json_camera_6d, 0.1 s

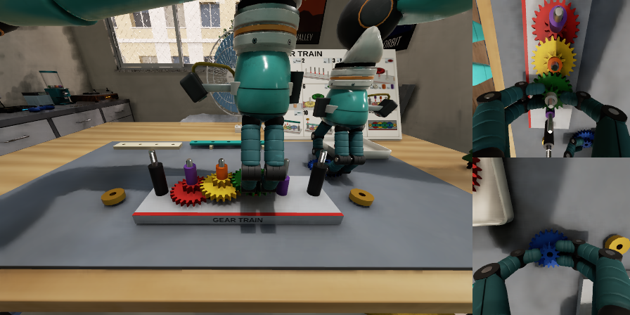R 183 19 322, 0 90 44, 0 44 -90, 19, tips 0 -22 129, 12 14 131, -12 14 130. L 25 29 222, -1 90 44, 0 -44 90, 19, tips 0 20 129, 12 -16 130, -12 -16 130. Base. Head 0 26. Camera 170, 0 -90 -44
{"right": {"position": [0.183, 0.019, 0.322], "rotation": [1.000, -0.001, -0.001, 0.000, 0.437, -0.900], "gripper": 0.019, "thumb": [0.000, -0.022, 0.129], "index": [0.012, 0.014, 0.131], "middle": [-0.012, 0.014, 0.130]}, "left": {"position": [0.025, 0.029, 0.222], "rotation": [-1.000, -0.010, -0.006, -0.001, -0.441, 0.897], "gripper": 0.019, "thumb": [0.000, 0.020, 0.129], "index": [0.012, -0.016, 0.130], "middle": [-0.012, -0.016, 0.130]}, "base": [0.000, 0.000, 0.000], "head": [0.001, 0.451]}

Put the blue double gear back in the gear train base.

{"right": {"position": [0.183, 0.020, 0.323], "rotation": [1.000, -0.002, 0.000, 0.000, 0.436, -0.900], "gripper": 0.004, "thumb": [0.000, -0.019, 0.128], "index": [0.012, 0.011, 0.130], "middle": [-0.012, 0.012, 0.129]}, "left": {"position": [0.024, 0.030, 0.223], "rotation": [-1.000, -0.009, -0.006, -0.001, -0.442, 0.897], "gripper": 0.023, "thumb": [0.000, 0.023, 0.129], "index": [0.012, -0.019, 0.130], "middle": [-0.012, -0.019, 0.130]}, "base": [0.000, 0.000, 0.000], "head": [0.003, 0.450]}
